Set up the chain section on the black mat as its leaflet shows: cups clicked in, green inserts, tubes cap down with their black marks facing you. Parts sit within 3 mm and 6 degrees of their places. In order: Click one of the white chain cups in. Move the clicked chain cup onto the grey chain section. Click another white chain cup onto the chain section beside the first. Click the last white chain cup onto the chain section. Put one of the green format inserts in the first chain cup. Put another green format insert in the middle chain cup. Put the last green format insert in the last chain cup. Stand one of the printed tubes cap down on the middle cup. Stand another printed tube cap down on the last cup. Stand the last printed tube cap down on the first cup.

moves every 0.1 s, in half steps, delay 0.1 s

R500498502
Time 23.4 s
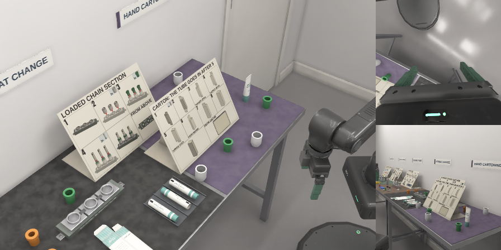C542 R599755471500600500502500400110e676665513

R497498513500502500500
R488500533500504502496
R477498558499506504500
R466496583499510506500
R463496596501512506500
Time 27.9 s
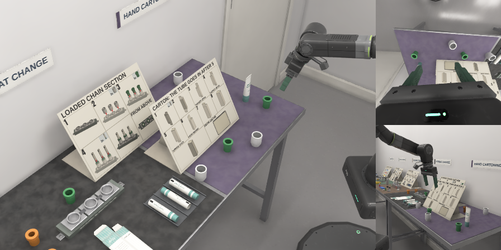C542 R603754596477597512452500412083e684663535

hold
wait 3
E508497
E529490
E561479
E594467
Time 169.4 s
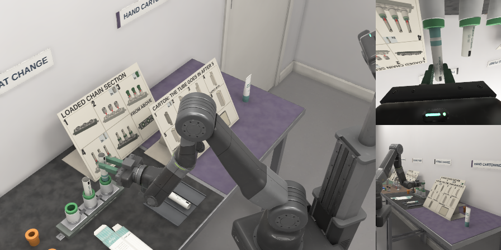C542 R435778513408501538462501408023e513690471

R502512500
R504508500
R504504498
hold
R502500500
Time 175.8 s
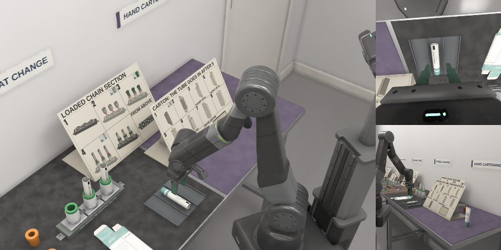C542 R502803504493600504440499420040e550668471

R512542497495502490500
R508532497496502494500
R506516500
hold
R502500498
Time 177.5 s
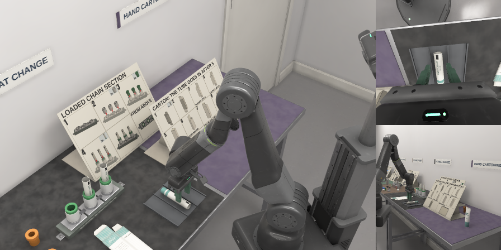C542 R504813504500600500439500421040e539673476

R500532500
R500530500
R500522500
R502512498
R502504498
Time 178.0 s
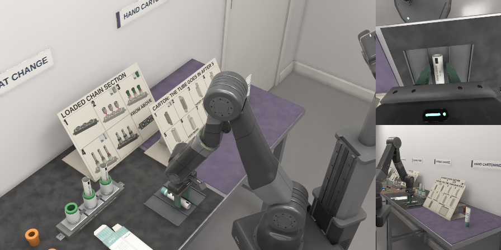C542 R504821504500600500439500421040e532677478

hold
hold
R502498500500500500496
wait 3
R500500498500500500496
hold
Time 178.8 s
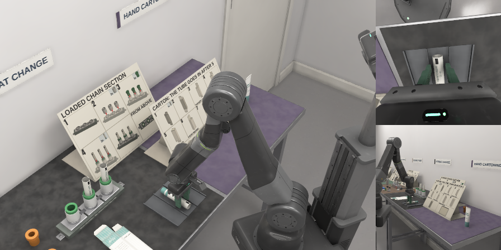C542 R504821504500600500439500421036e531678478

R502500500500500500496
R502498500
R502498498500500500496
hold
R502500500500500500496
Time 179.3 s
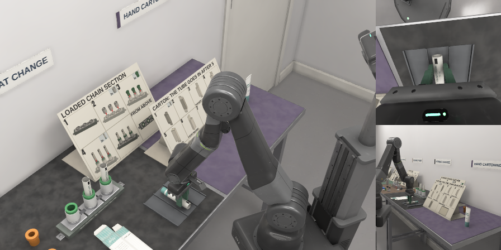C542 R504821504500600500439500421025e531678478

hold
hold
hold
R502500498502500500496
hold
hold
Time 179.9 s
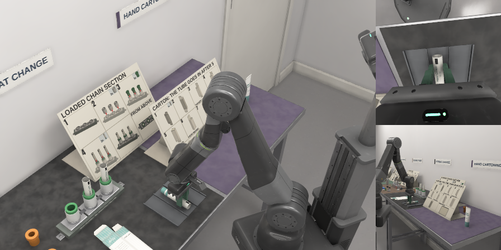C542 R504821504500600500439500421023e531678478

R500480498
R500456498
R502430496
R502416496
R502432496
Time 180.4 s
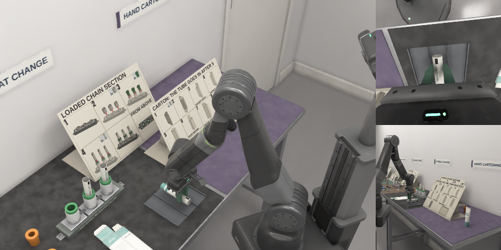C542 R504815504500600500439501421023e539673475

R500460496
R498482498
hold
hold
hold
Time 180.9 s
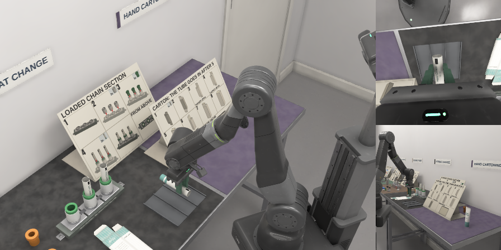C542 R503803503500600500439501421023e548669472

hold
R493480492500506506500
R485460483503512514500
R478442474504518520500
R470436470502524524500
R455448469498526528500
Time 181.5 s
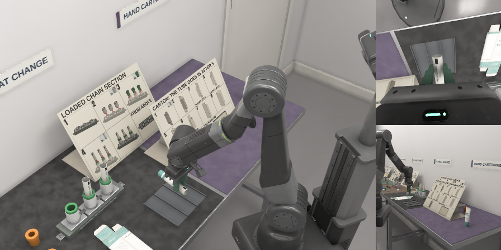C542 R501797501494600502434498425023e557666468

R444466470494528529500
R436482473490528527500
R434492475488526525500
R434496475486526525500
R436496473486526525500
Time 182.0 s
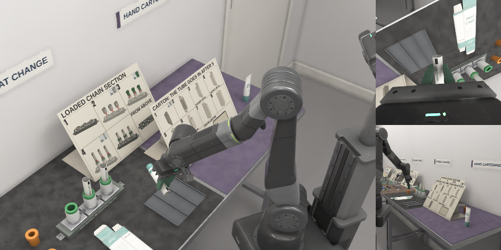C542 R485787493469595502419475446023e563665465

R436494473484526523500
R436492473484526523500
R438488475482526523500
R442486476482526523500
R444484476482526523500
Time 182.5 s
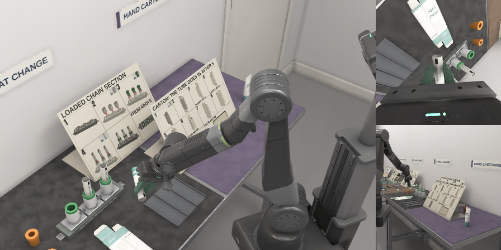C542 R467785486449586499417451473023e556666464

R446484476480526522500
R448484476480524522500
R448484476480524522500
R450482476478524522500
R452482478477524520500
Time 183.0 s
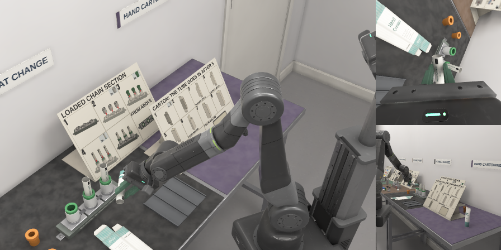C542 R452781480432574498426432503023e551668463

R456480479477524520500
R458480479477524520500
R458480479478524522500
R460480481476522522500
R464480481475522520500
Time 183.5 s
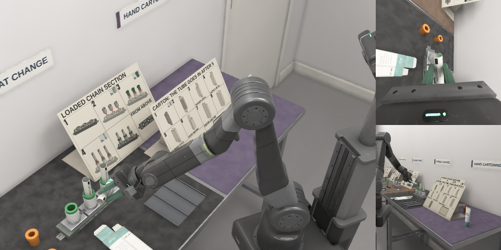C542 R440777475419559501444424534023e545670461

R466480481475522520500
R469480482473522520500
R469480484473520520500
R473480488473520520500
R475482488475520520500
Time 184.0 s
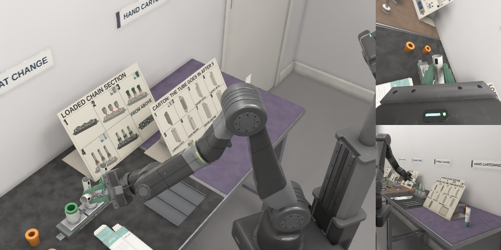C542 R430772470411544506468428561023e540672457

R477482488476520522500
R477482490474520522500
R481482489473520520500
R483482491473518520500
R487482491474518522500
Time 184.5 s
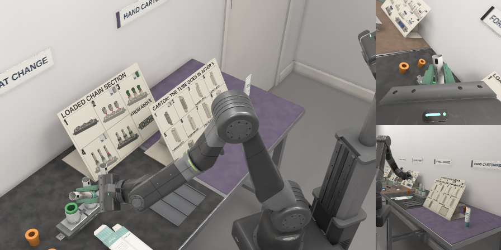C542 R423767467405529514494442581023e535675454

R489482493474518522500
R489482493474518522500
R490484499474518522500
R487494511474518522500
R482506522474518522500
